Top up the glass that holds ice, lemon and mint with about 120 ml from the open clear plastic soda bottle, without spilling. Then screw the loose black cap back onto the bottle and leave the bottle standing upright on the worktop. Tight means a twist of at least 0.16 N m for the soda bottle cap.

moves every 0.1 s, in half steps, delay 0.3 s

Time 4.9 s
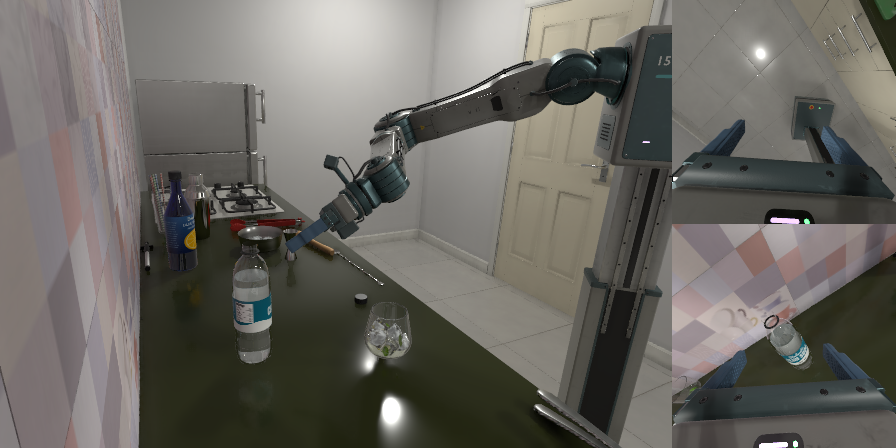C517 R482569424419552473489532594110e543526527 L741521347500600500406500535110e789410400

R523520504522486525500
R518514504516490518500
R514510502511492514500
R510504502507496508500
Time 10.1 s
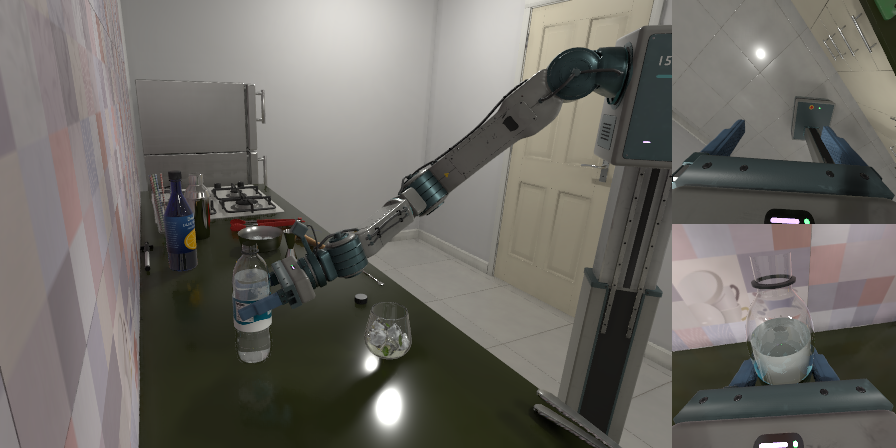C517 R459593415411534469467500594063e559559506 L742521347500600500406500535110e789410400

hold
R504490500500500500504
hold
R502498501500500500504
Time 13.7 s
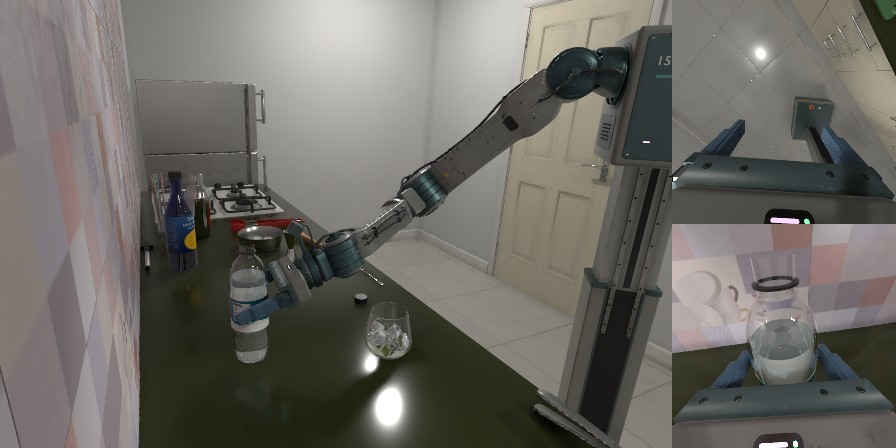C517 R457593415412535469467500594093e558559505 L742521347500600500406500535110e789410400

hold
R501496503499500502493
hold
R501498503500500500493
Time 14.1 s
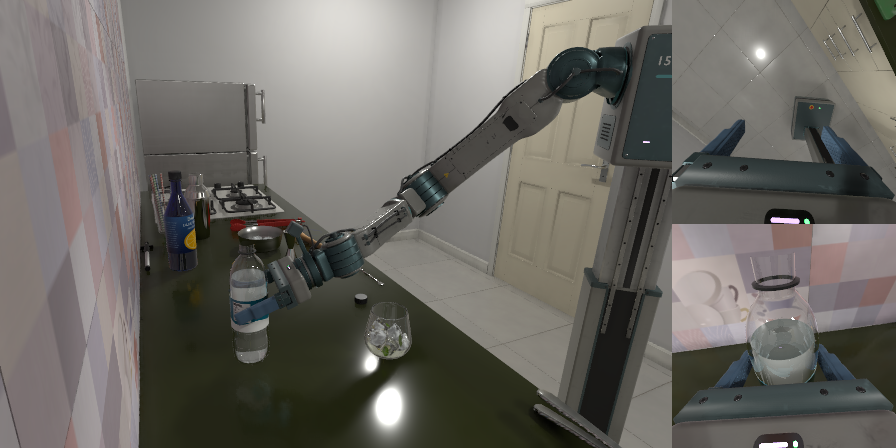C517 R457593415412535469467500594080e558559505 L742521347500600500406500535110e789410400

hold
R504496502500500500493
hold
hold
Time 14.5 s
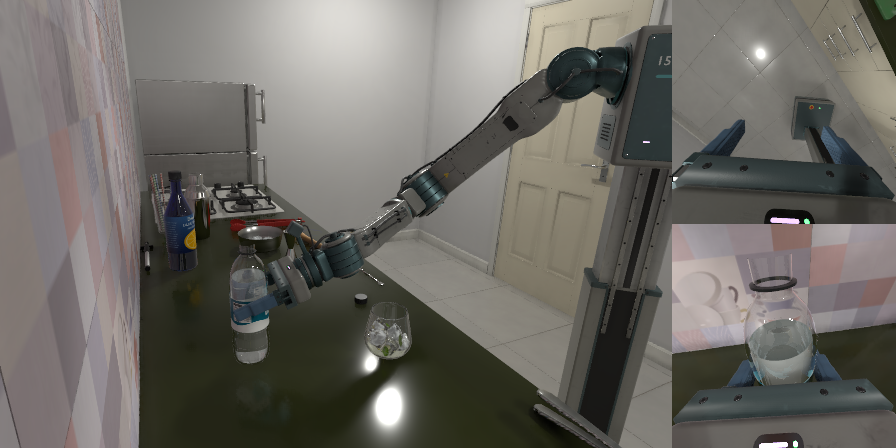C517 R457593415411534469467500594066e558559505 L742521347500600500406500535110e789410400

hold
R502496501500500500493
R502496501500500500504
R504496502500500500504
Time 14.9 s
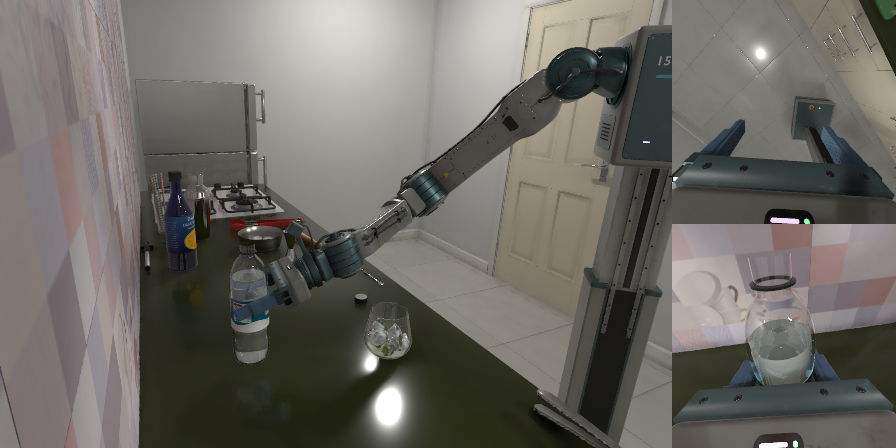C517 R457593415411534469467500594063e558559505 L741521347500600500406500535110e789410400

hold
hold
hold
hold
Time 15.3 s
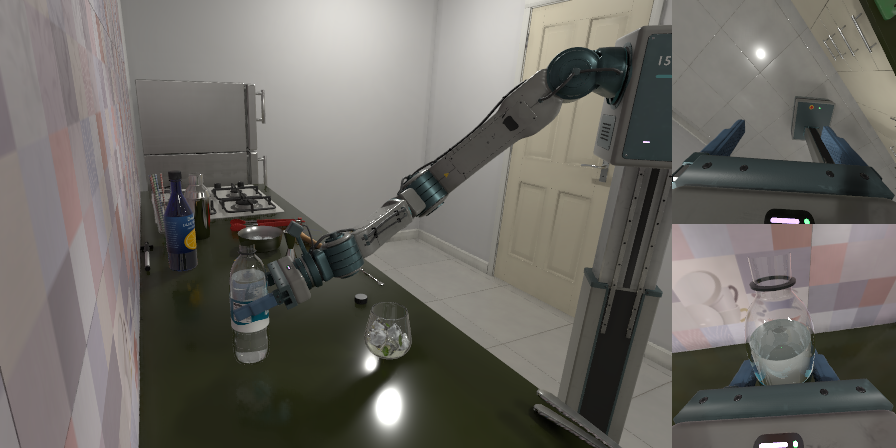C517 R457593415411535469467500594062e558559505 L742521347500600500406500535110e789410400

hold
R502480501
R502464501
R502448501
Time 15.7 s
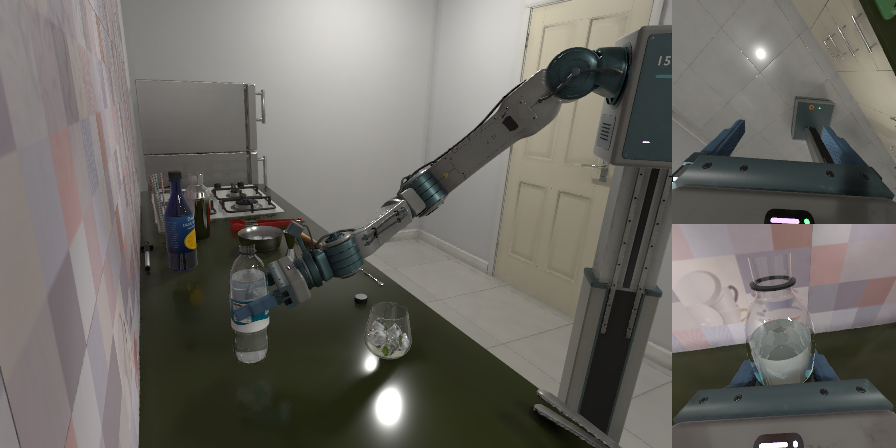C517 R457593415411534469467500594062e558559505 L741521347500600500406500535110e789410400

R503444503
R505454502
hold
hold
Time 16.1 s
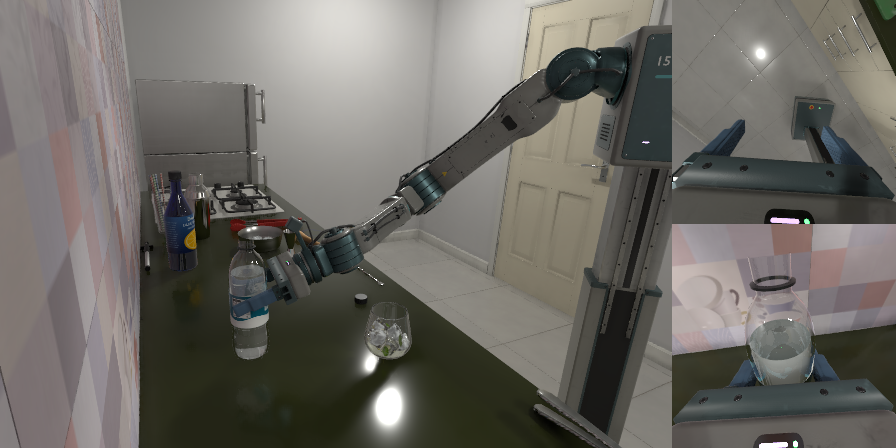C517 R457590415412535469467500594062e557558506 L741521347500600500406500535110e789410401

hold
hold
hold
R516492509503498503500
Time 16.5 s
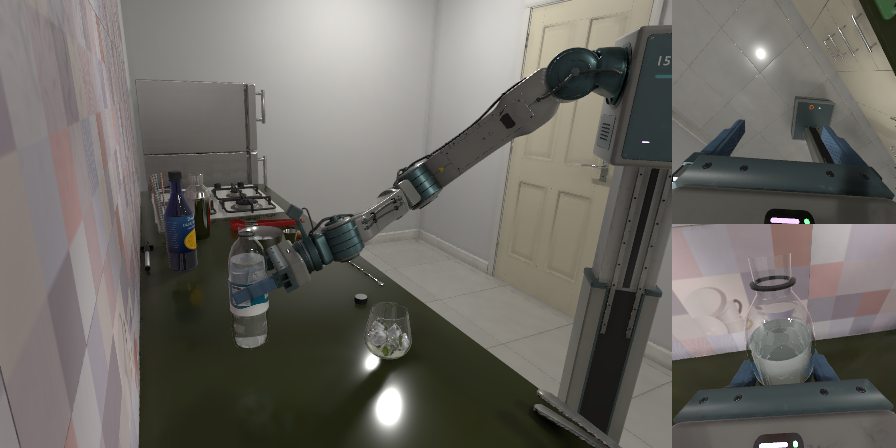C517 R457585415412535469467500594062e555555508 L741520347500600500406500535110e789410401

R530490520508494506500
R554488540517488510500
R574486555525482513500
R588484564532476517500
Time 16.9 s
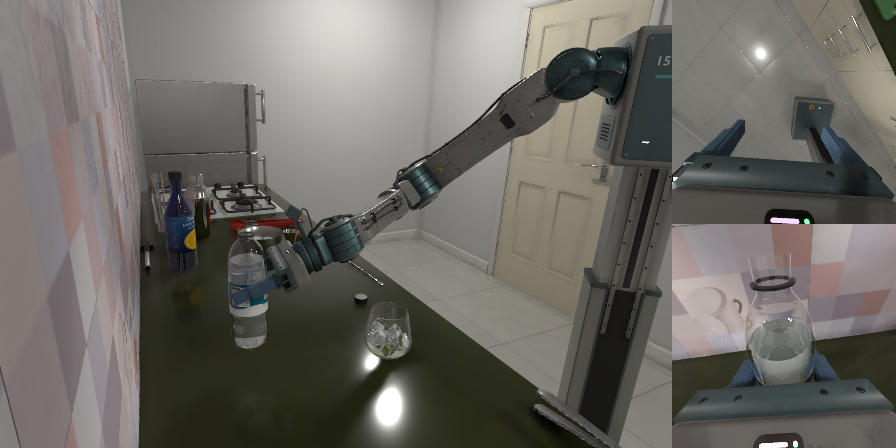C517 R457585415412535469466499594062e555555508 L741521347500600500406500535110e789410401

R591484565536474518500
R587486559536474518500
R582494552537474519500
R572500545537472519500
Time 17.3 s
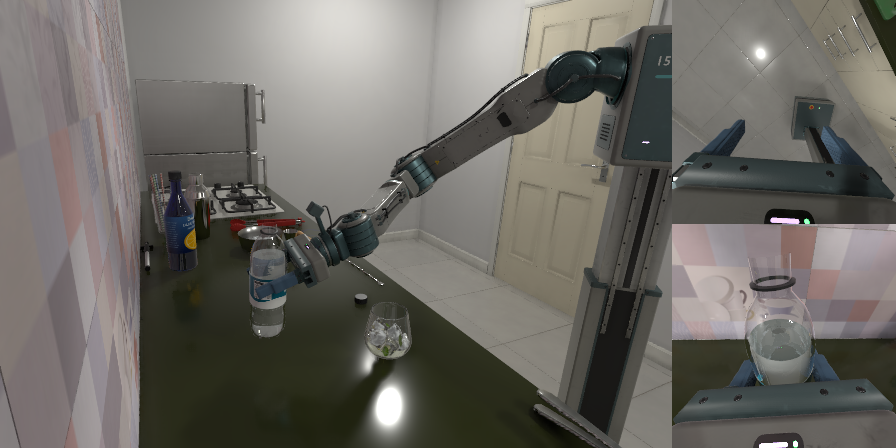C517 R467584422412533465459486590062e554549522 L741521347500600500406500535110e789410401

R565506540537472519500
R562508539537472519500
R560510538537474519500
R560512538539474520500
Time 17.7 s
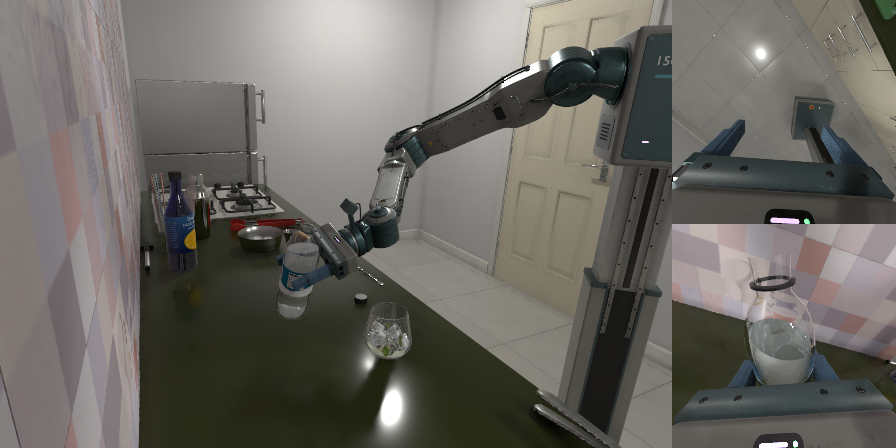C517 R480584431414532459449463578062e551534535 L741520347500600500406500535110e789410400

R557512539537474519500
R555512538537474519500
R553512537534476517500
R543508530528480515500
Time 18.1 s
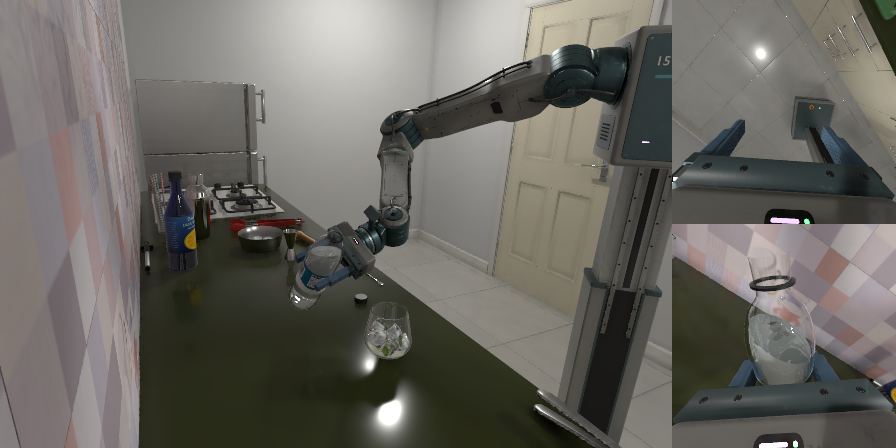C517 R489586436418532453444446562062e548523540 L741521347500600500406500535110e789410400

R534504522521486512500
R520500513
R512498508507496503500
hold
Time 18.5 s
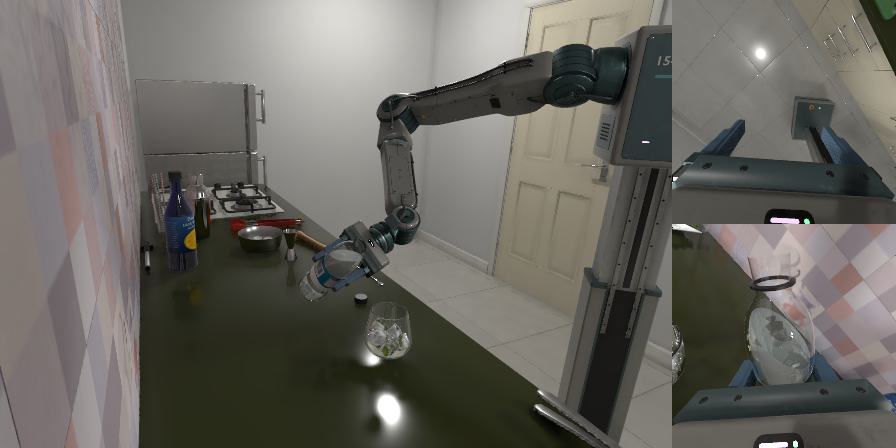C517 R498589443422534448443428539062e545512541 L741521347500600500406500535110e789410400

hold
hold
hold
hold
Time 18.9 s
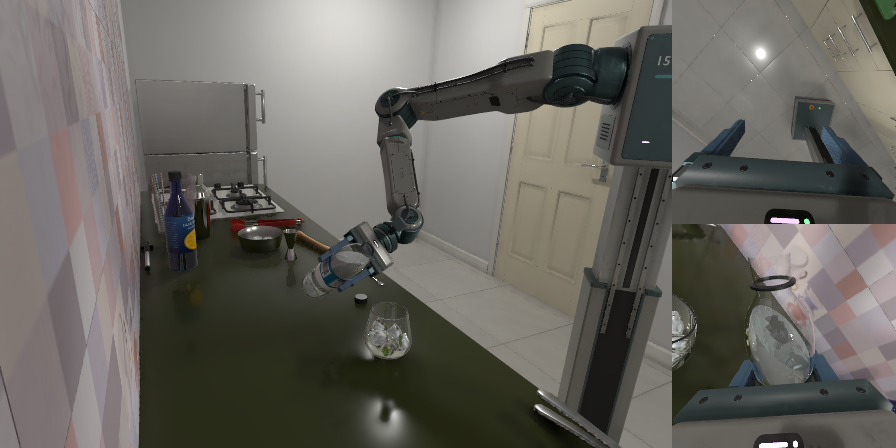C517 R500590444423535447443425533062e544510540 L741520347500600500406500535110e789410400

hold
R505492504
hold
hold
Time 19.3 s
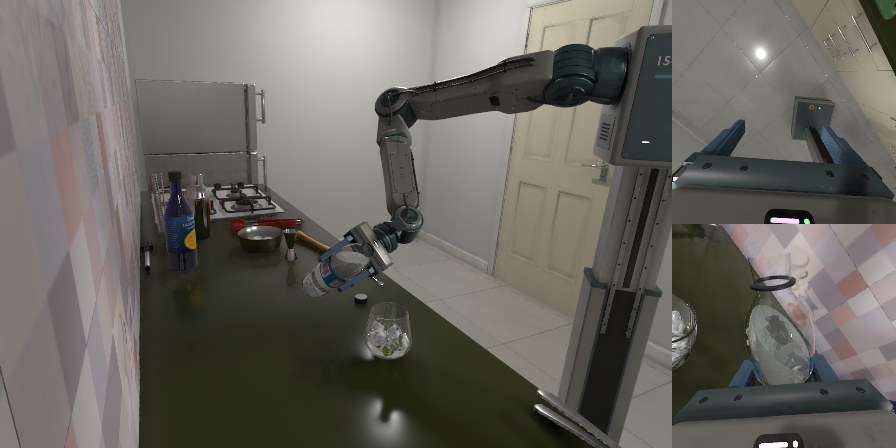C517 R500590444423535447443425533062e544509540 L741521347500600500406500535110e789410400

R504492502501500503500
hold
hold
R505506498510496507500
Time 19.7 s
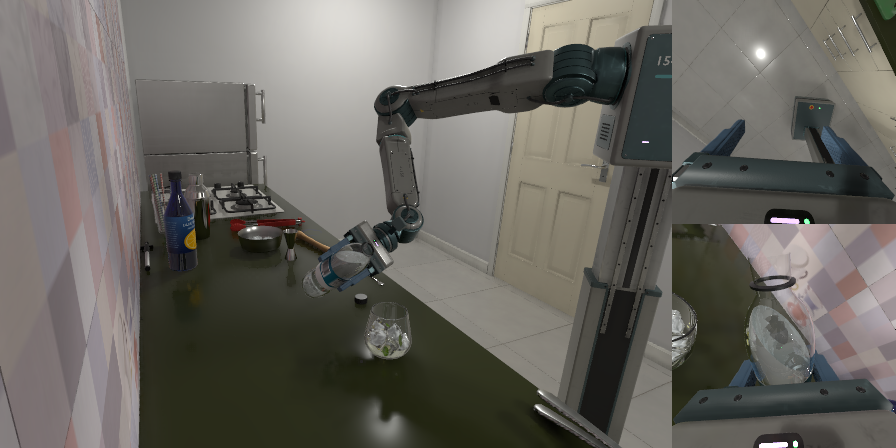C517 R500590444423535447443425533062e543508540 L741520347500600500406500535110e789410400

R507518494520492513500
R509528489527490519500
R511528485528488521500
R511522485530486522500
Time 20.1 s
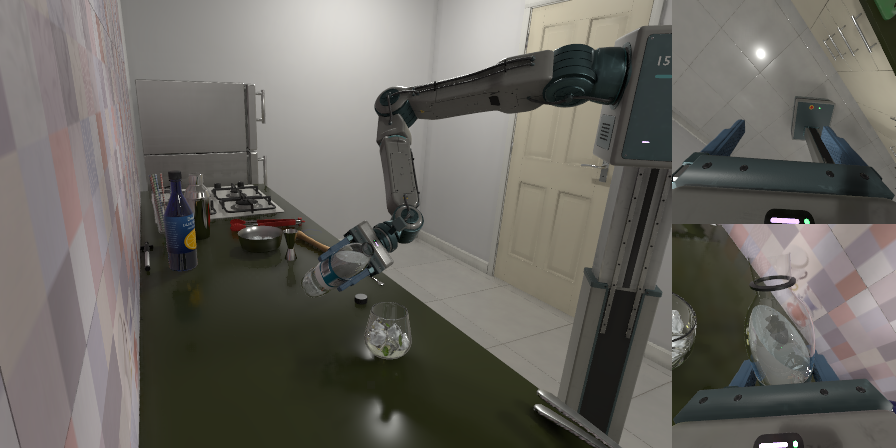C517 R500590444423535447444424532062e544510540 L741521347500600500406500535110e789410400

R508516486530486520500
R502508490530486520500
R501504492530486520500
R498498495527488519500
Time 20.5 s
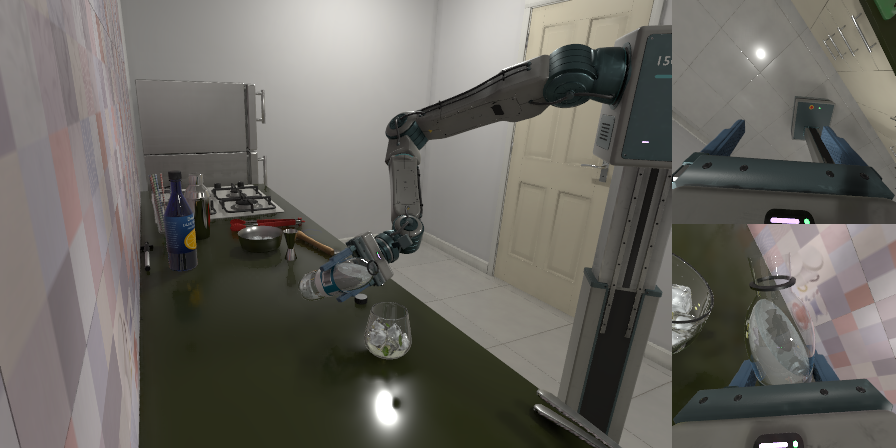C517 R501596442422534447451414516062e554527546 L741520347500600500406500535110e789410400

R499494497523490517500
R498488499518492513500
R500486500513494510500
R502488501510496507500
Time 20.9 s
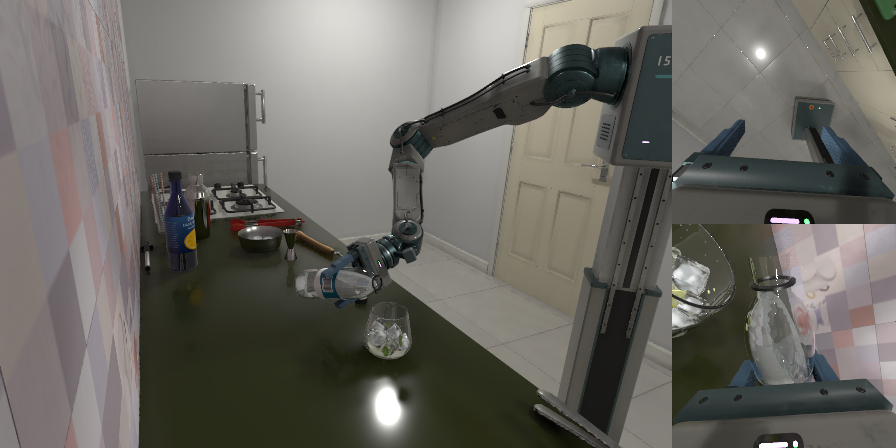C517 R501598440423535447461408498062e557532546 L741521347500600500406500535110e789410400

R502490501506498505500
hold
R504492502503500503500
R504492502
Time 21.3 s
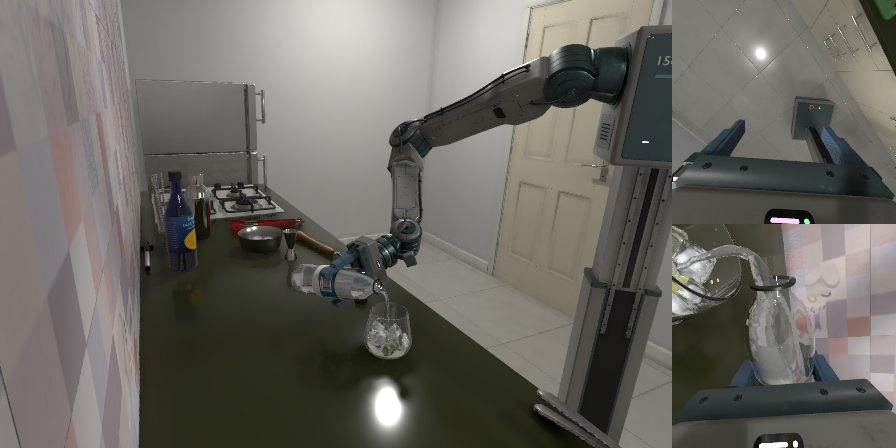C517 R500597440423535447466407488062e556531546 L741520347500600500406500535110e789410400

R504490502503498503500
hold
hold
R504492500503500503500
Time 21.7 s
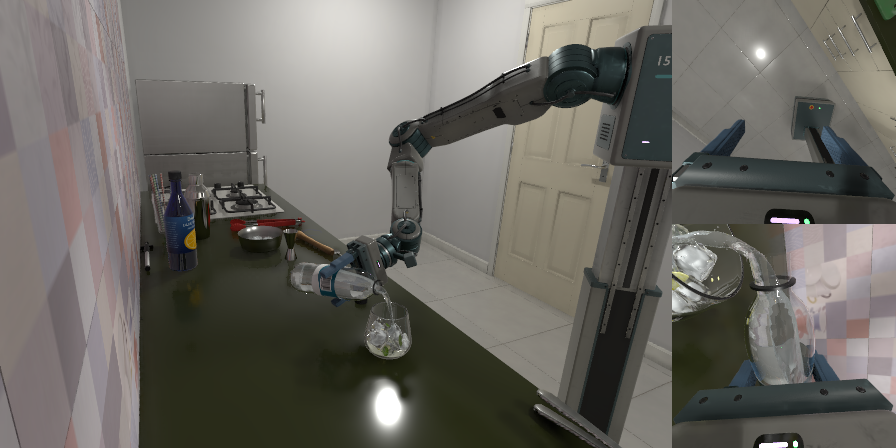C517 R500597440422535447468406486062e556531546 L741521347500600500406500535110e789410400

hold
hold
R504492502502498501500
R504492502504498502500
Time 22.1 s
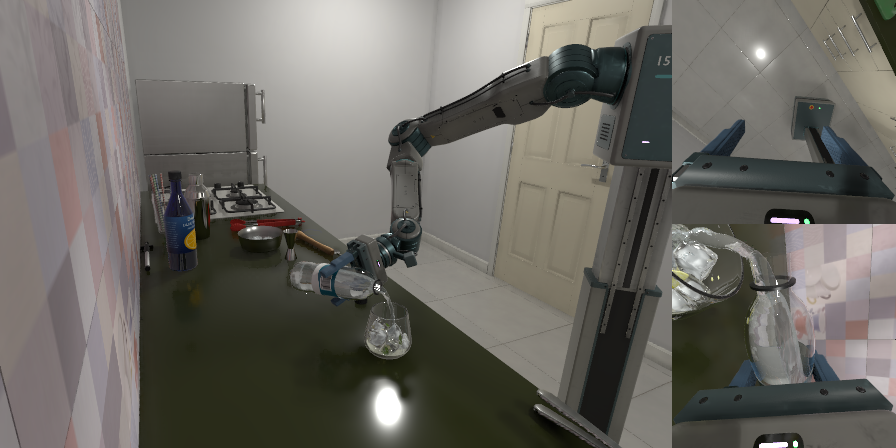C517 R500596440422534447468406485062e555530545 L741521347500600500406500535110e789410400

hold
hold
R502492501501500503500
hold
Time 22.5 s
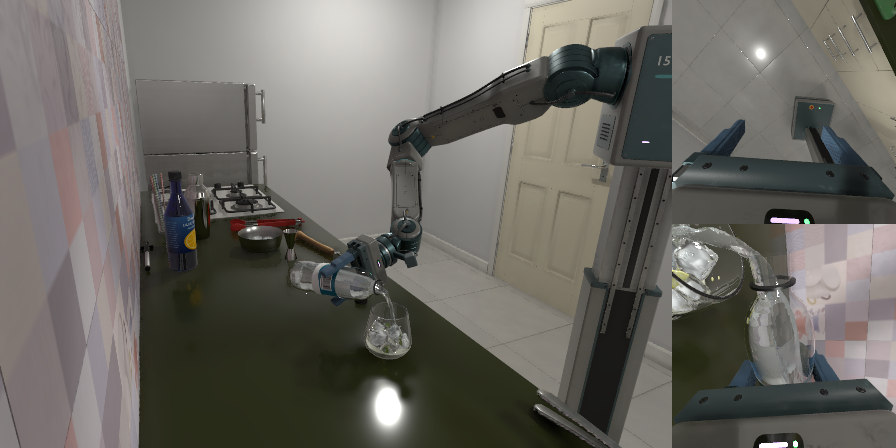C517 R500596439423535447469406484062e555530545 L741521347500600500406500535110e789410400

R504492502503500503500
hold
R504492502
R502492501501498503500
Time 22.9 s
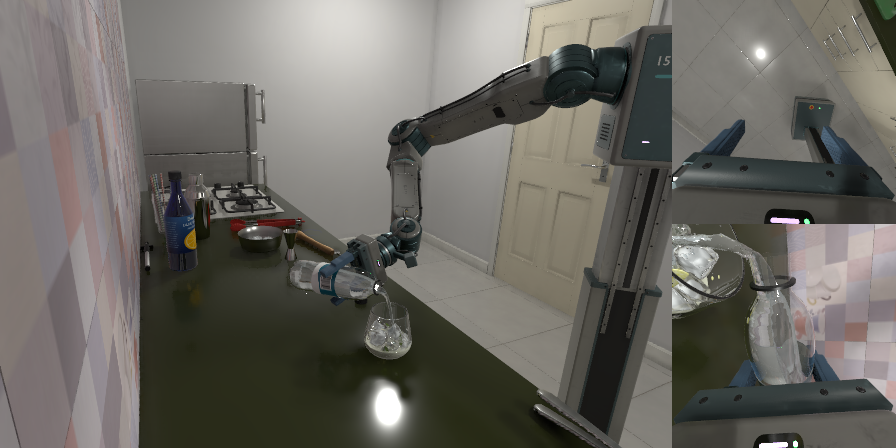C517 R500596439422535447470406483062e555530545 L741521347500600500406500535110e789410400

hold
hold
R504494502504500502500
R504492502
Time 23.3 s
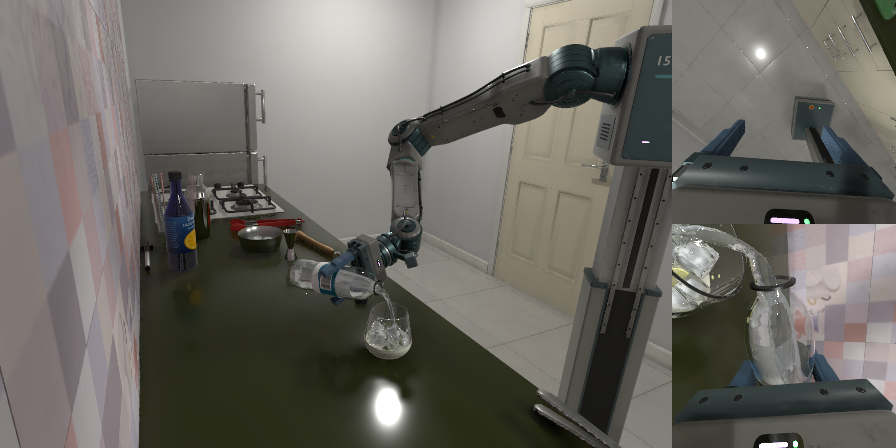C517 R500596439422535447470406482062e555530545 L741521347500600500406500535110e789410400

hold
R504490502
R504492502501498503500
R504492502
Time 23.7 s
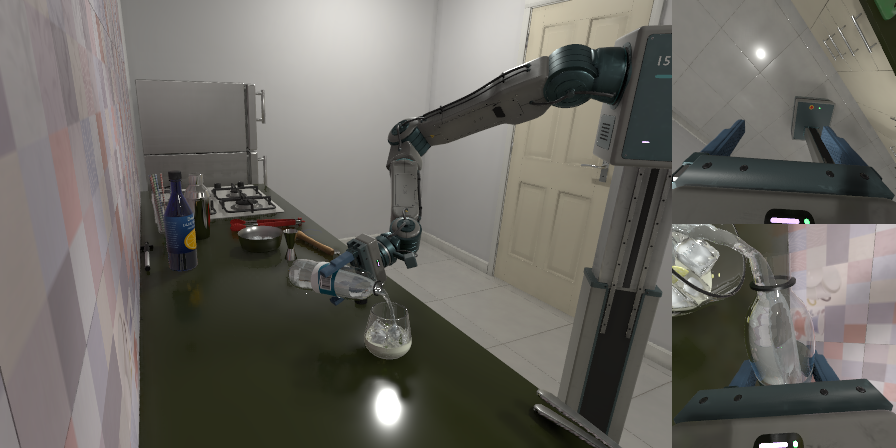C517 R500596439422535447471406481062e555530545 L741521347500600500406500535110e789410400

hold
R504492502503500503500
hold
hold
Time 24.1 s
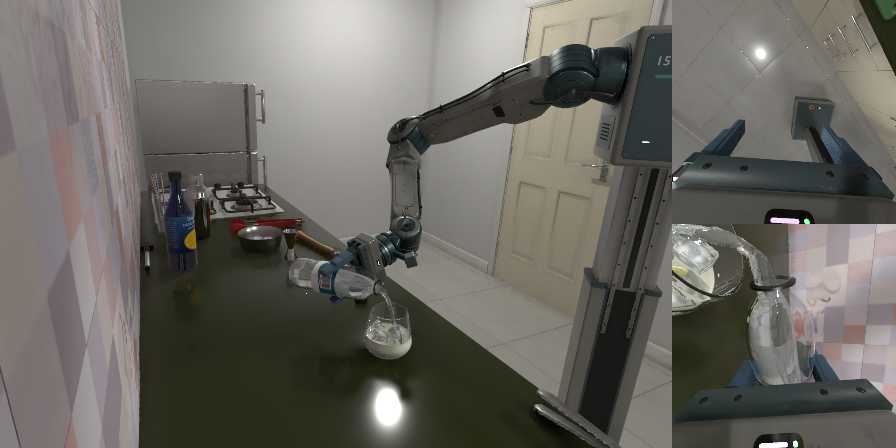C517 R499595439423535447472406480062e554529545 L741521347500600500406500535110e789410400

hold
hold
R502492501502498501500
hold
